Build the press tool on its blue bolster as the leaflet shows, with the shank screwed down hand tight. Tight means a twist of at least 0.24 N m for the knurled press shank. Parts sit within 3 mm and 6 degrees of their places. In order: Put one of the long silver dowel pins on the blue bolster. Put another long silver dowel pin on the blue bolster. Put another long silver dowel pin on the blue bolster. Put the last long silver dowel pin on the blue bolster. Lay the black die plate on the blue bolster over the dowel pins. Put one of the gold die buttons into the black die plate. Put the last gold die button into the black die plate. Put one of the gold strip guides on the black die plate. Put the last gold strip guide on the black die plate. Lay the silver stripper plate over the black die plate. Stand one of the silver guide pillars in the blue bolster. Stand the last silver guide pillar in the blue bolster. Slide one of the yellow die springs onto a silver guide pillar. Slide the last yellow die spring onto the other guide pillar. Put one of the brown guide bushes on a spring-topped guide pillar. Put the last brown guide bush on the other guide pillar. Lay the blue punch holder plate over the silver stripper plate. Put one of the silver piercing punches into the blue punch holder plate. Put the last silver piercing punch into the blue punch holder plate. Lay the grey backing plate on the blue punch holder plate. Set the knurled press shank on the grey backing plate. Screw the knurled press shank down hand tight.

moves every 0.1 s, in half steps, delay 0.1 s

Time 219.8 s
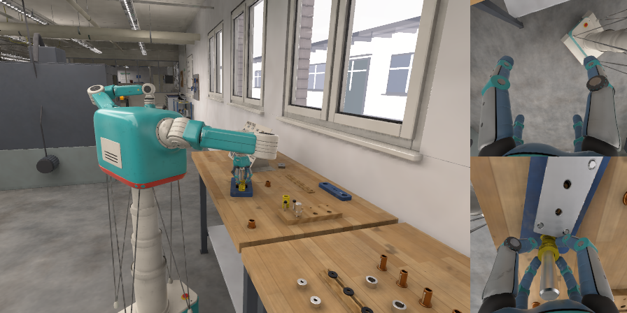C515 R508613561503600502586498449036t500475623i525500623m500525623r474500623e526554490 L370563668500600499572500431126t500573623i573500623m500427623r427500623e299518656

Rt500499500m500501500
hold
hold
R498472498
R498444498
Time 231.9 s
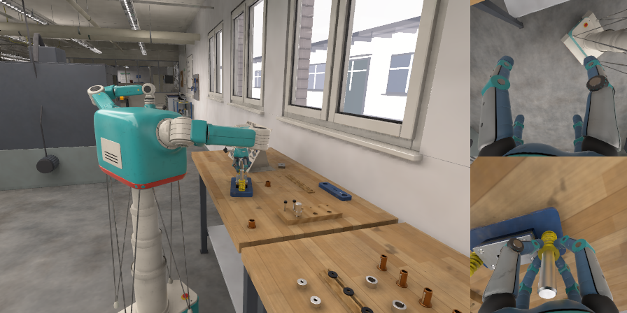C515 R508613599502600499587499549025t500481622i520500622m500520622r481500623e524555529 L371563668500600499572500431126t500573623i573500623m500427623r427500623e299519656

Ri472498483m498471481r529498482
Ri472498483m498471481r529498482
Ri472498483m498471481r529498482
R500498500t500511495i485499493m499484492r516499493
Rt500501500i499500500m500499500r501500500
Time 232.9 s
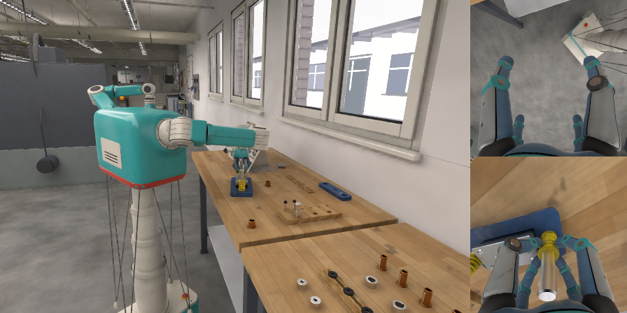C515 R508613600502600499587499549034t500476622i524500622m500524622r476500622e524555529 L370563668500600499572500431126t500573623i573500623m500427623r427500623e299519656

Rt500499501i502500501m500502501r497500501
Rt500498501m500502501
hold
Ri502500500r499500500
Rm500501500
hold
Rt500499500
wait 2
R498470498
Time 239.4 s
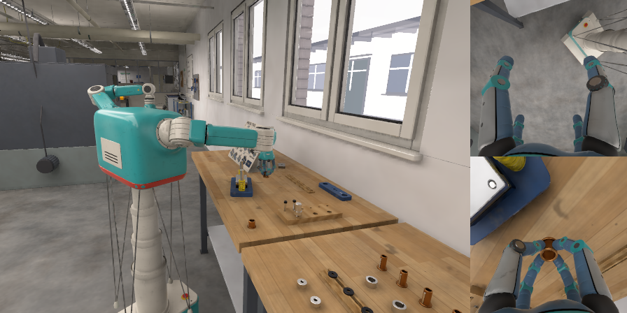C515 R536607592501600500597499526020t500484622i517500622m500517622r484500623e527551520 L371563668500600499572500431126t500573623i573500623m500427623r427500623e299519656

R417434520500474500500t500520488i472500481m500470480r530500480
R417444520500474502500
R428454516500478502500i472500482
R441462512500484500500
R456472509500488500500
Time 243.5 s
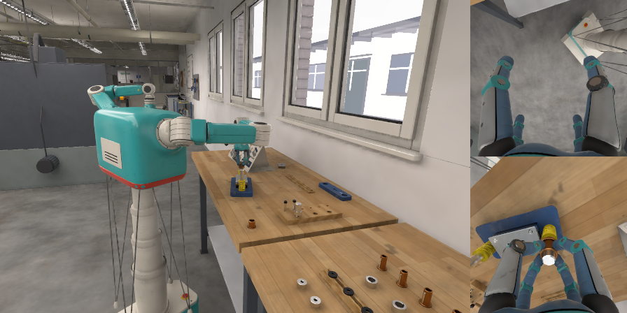C515 R508605599501600499587500549019t500484622i517500622m500517622r484500623e524551529 L371563668500600499572500431126t500573623i573500623m500427623r427500623e299519656

R500512498
R498508498
hold
hold
Rt500515491i478501487m500477486r523501486
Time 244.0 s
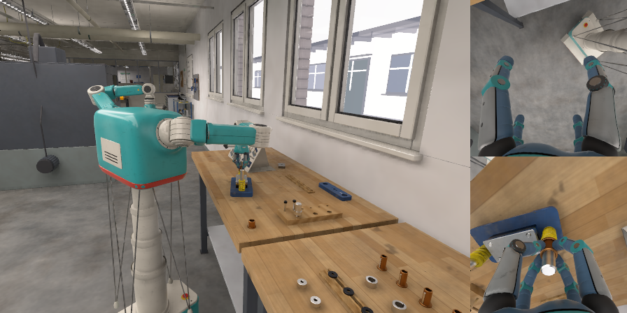C515 R508607599501600499587499549022t500482623i518500622m500518623r483500623e524552529 L370563668500600499572500431126t500573623i573500623m500427623r427500623e299519656

R500498500t500505498i492500497m500491497r509500497
Rt500499500i501500500m500501500r499500500
Rt500498500i502500500m500502500r498500500
Rt500497500i503500500m500503500r497500500
Rm500503500
Ri502500500r498500500
Rt500499500m500502500r497500500
Rt500498500i502500500m500502500
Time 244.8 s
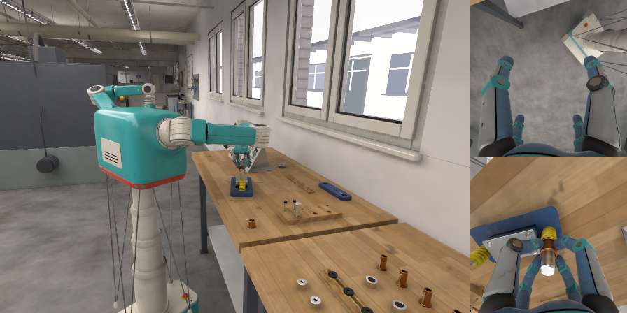C515 R508607599501600499587500549029t500479623i521500622m500521623r479500623e524552529 L370563668500600499572500431126t500573623i573500623m500427623r427500623e299519656

hold
hold
Ri501500501m500501500r499500500
Rt500499501
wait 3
R498472498
R498444498
R501418496500504500500
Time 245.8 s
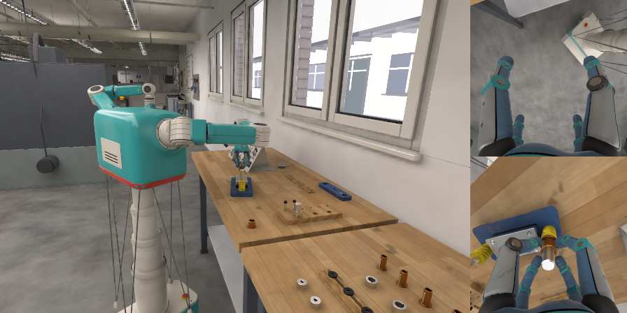C515 R508601599501600499587499549033t500477624i523500623m500523623r477500623e525549529 L371563668500600499572500431126t500573623i573500623m500427623r427500623e299519656

R502408490500508500500t500497500i504500500m500504500r496500500
R510416463500514500500
R520438432500520500500i503500500m500503500
R528474409500522500500
R532508400500522500500
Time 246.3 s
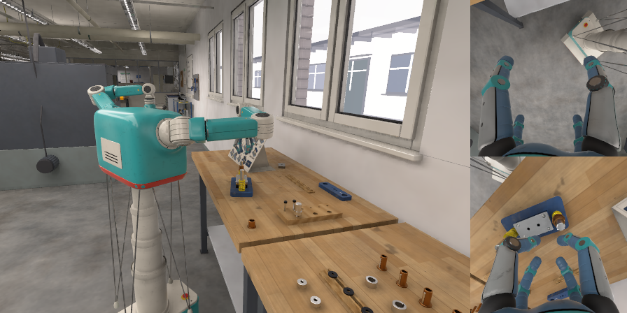C515 R513584586501600500593499536039t500474624i527500623m500527623r473500623e527540516 L370563668500600499572500431126t500573623i573500623m500427623r427500623e299519656

R532524400500522500500
R532526400500522500500
R528526399500522502500
R524526397500522502500
R520528396500522500500
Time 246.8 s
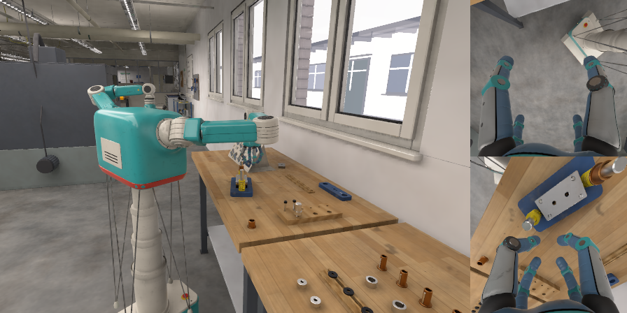C515 R521592559500600500599500516039t500474624i527500623m500527623r473500623e526539486 L371563668500600499572500431126t500573623i573500623m500427623r427500623e299519656

R518528398500522500500
R512526395500522500500
R506526395500522500500
R502526397500522500500
R498526396500522500500
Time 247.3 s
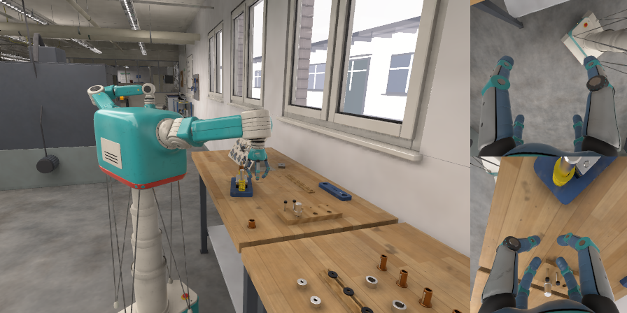C515 R524601528501600500600499493039t500474624i527500623m500527623r473500623e512528461 L370563668500600499572500431126t500573623i573500623m500427623r427500623e299519656

R492526395500522500500
R488526394500522500500
R484526396500522500500
R482526395500522502500
R483524400500520502500
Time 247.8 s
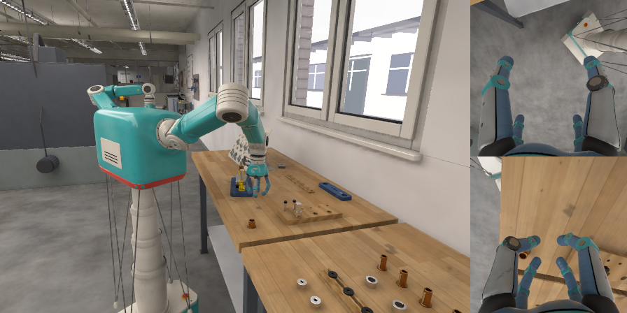C515 R521608502500600500597500474039t500474624i527500623m500527623r473500623e494511450 L370563668500600499572500431126t500573623i573500623m500427623r427500623e299519656

R484524406500520500500
R485520420500516500500
R487514435500514500500e475486492
R492510452500510500500e485492493
R494508466500506500500
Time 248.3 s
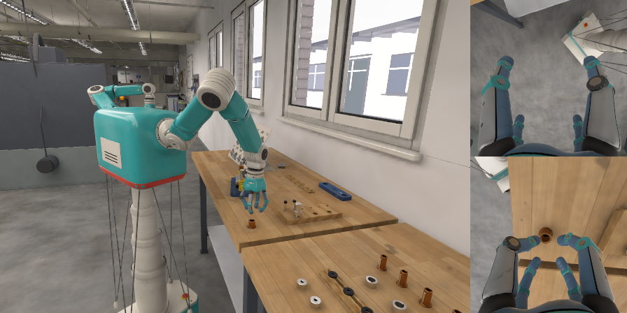C515 R517614481500600501592501460039t500474624i527500623m500527623r473500623e485504449 L370563668500600499572500431126t500573623i573500623m500427623r427500623e299518656

R495504483498504500500
R499498496
hold
hold
hold
R500498500
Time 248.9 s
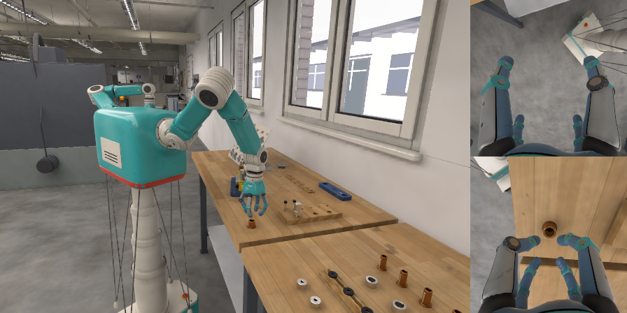C515 R517614480500600500591500459039t500474624i527500623m500527623r473500623e485503449 L370563668500600499572500431126t500573623i573500623m500427623r427500623e299518656

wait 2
R499510506
R496524513
R495532515
R497532516
R498530510
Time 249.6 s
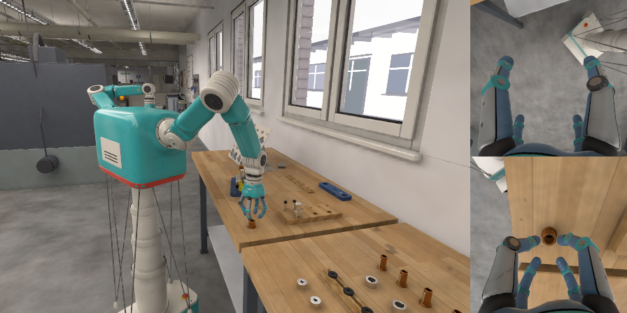C515 R517621483500600500591500459039t500474624i527500623m500527623r473500623e491508449 L370563668500600499572500431126t500573623i573500623m500427623r427500623e299518656

R500528502
R500522498
R498516500
R498508500
hold
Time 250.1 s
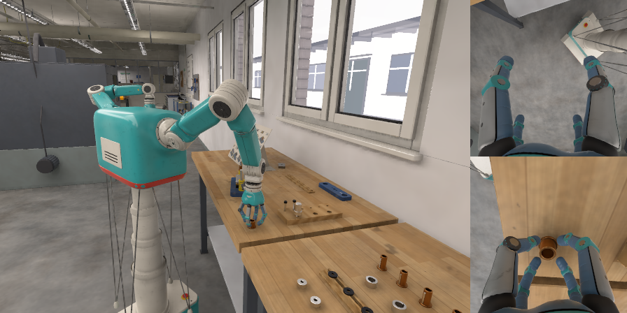C515 R516627484500600500591500459039t500474624i527500623m500527623r473500623e495512450 L370563668500600499572500431126t500573623i573500623m500427623r427500623e299518656

hold
Rt500505500i495500500m500496500r505500500
Rt500506500i494500500m500495500r506500500
Rt500506500
Rt500506500i494500500m500495500r506500500
Rt500506500i494500500m500495500r506500500
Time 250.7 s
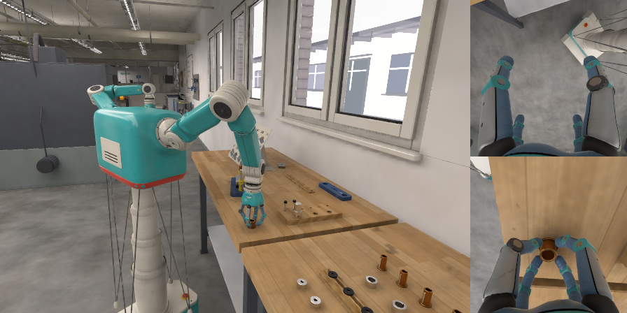C515 R516627483500600500591500459028t500481624i521500624m500522623r479500624e495512450 L370563668500600499572500431126t500573623i573500623m500427623r427500623e299518656

Rt500506500i494500500m500495500r506500500
Rt500503499i494500499m500495500r506500499
Rt500506497i492500496m500492497r509500496
Rt500514491i480500488m500480489r520500488
Rt500522486i471500479m500471480r530500479
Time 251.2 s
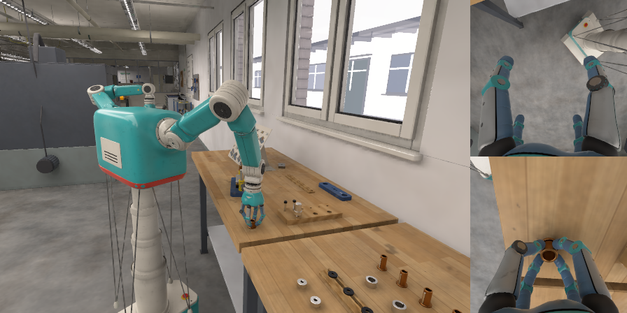C515 R516627483500600500591500459020t500485623i516500623m500519623r483500623e495512450 L370563668500600499572500431126t500573623i573500623m500427623r427500623e299518656

Rt500522486i470500479m500469479r531500478
hold
hold
R501474506500498500500
R505450517500496500500
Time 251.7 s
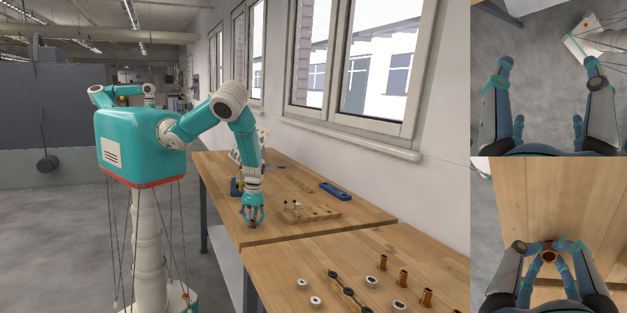C515 R517623484500600500592500460019t500485622i516500622m500518623r483500623e494511450 L371563668500600499572500431126t500573623i573500623m500427623r427500623e299518656

R514446547502492500500
R525452575502486500500
R531458593500484502500
R532462599500486500500
R525460602500486500500
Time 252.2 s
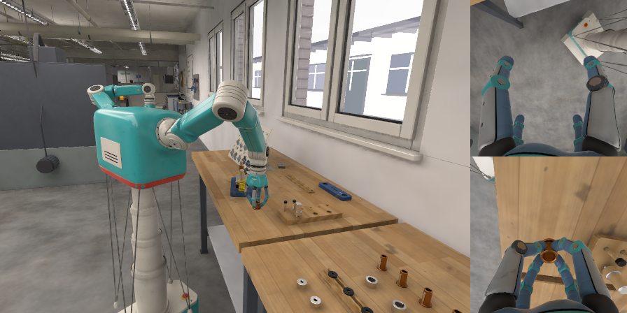C515 R523612504500600501595501470019t500485622i516500622m500518623r483500623e498515451 L371563668500600499572500431126t500573623i573500623m500427623r427500623e299518656

R517458602500484500500
R505458602500484500500
R492460602502484500500
R480458602502484500500
R469458598500486500500e554540564
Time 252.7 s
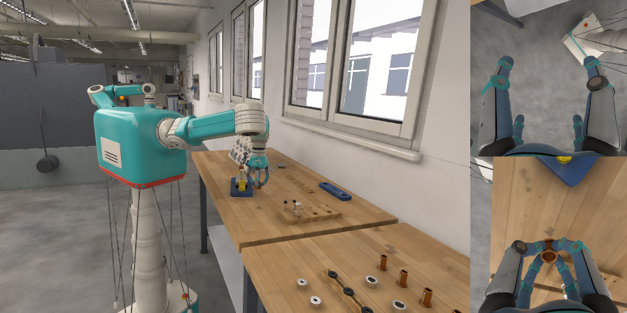C515 R523601532499600501599501485019t500485622i516500622m500518623r483500623e513530462 L370563668500600499572500431126t500573623i573500623m500427623r427500623e299518656

R462462591500486500500t500520488i472501481m499469479r531501479e549536569
R459464584500486500500e544532577
R461468572500488500500
R467472559502490498500
R476480543502492500500
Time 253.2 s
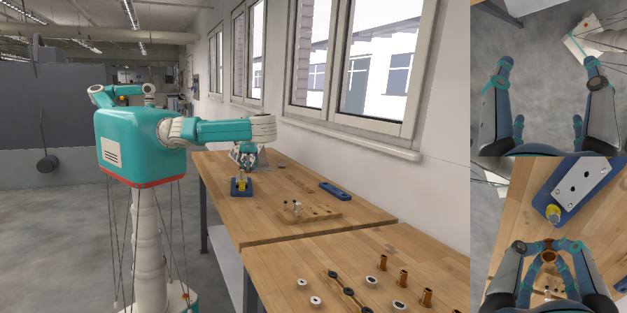C515 R513593553499600501600501496019t500485623i516500622m500518623r483500623e524537481 L370563668500600499572500431126t500573623i573500623m500427623r427500623e299518656

R483486529
R491492515500498500500
hold
hold
hold
hold
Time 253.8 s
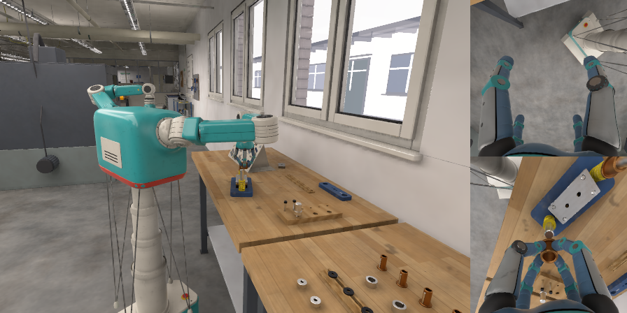C515 R511591557499600501600501499020t500485623i516500622m500518623r483500623e526538486 L370563668500600499572500431126t500573623i573500623m500427623r427500623e299518656

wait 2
Ri472501482m499469478r531501479
hold
Ri472501482m499469478r531501479
Ri472501482m499469479r531501479
Ri472501482m499469479r531501479
Ri472501481m499469478r531501478
R495498503i472501481m499469478r531501478
R493500505i472501481m499469478r531501478
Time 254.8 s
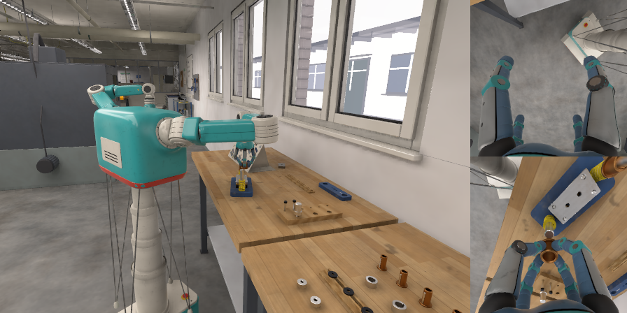C515 R510591558499600501600501499019t500485623i516500622m500518623r483500623e526538486 L370563668500600499572500431126t500573623i573500623m500427623r427500623e299518656

R493500507498500498500i472501481m499469478r531501478
R493500507i472501481m499469478r531501478
R491500507498500498500i472501482m499469478r531501478
R491500507i472501482m499469478r531501478
R493502507498500500500i472502482m499469478r531501478
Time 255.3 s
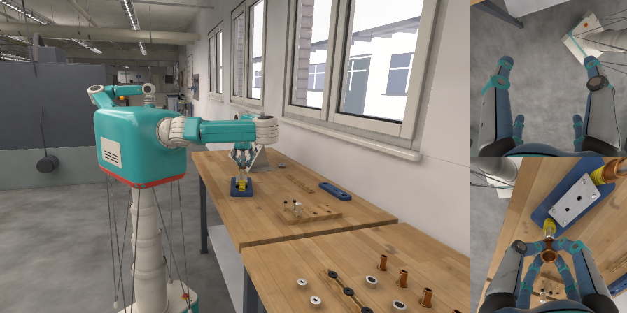C515 R508592560501600500600499499019t500485623i516500622m500518623r483500623e527540489 L370563668500600499572500431126t500573623i573500623m500427623r427500623e299518656

R493502507498500500500i472502482m499469478r531501478
R495504503i472502482m499469478r531502478
R498508500i472502482m499469478r531502478
R498510498i472502482m499469478r531502478
R498508500i472502482m499469478r531502478
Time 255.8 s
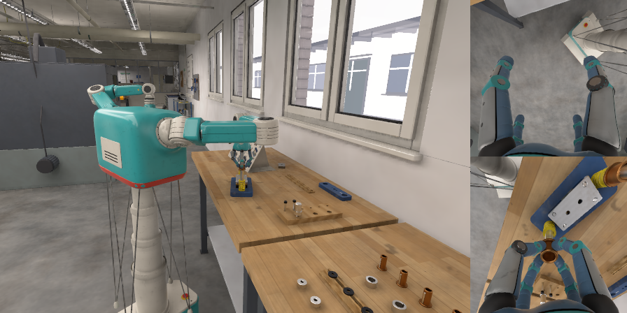C515 R508595560501600499600499499019t500485623i516500622m500518623r483500623e527541491 L370563668500600499572500431126t500573623i573500623m500427623r427500623e299518656

R500506500i472502482m499469478r531502478
R500506500i472502482m499469478r531502478
Ri472502482m499469478r531502478
R498500498i472502482m499469478r531502479
Ri472502482m499469478r531502479
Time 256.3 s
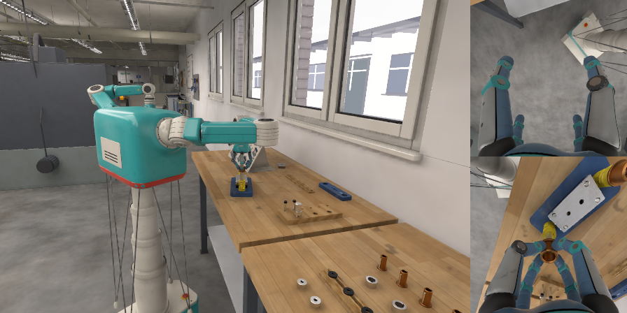C515 R508596560501600499600499499019t500485623i516500622m500518623r483500623e527542491 L370563668500600499572500431126t500573623i573500623m500427623r427500623e299518656

Ri472502482m499469478r531502479
R500498500i472502482m499469477r531502478
R500506500498500498500i472502482m498469477r531502478
R498516500i472502482m498469477r531502478
R498522500i472502482m498469478r531502478
R500524498i472502482m498469478r531502478
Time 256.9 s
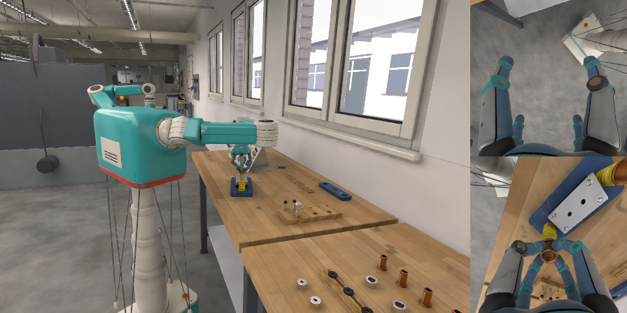C515 R508601561502600498600498499019t500485623i516500622m500518622r483500623e527544492 L370563668500600499572500431126t500573623i573500623m500427623r427500623e299518656

R500524498i472502482m498469478r531502478
R500522498i472502482m498469478r531502478
R500518500i472502482m498469478r531502478
R498516500i472502482m498469478r531502478
R498512500i472502482m498469478r531502478
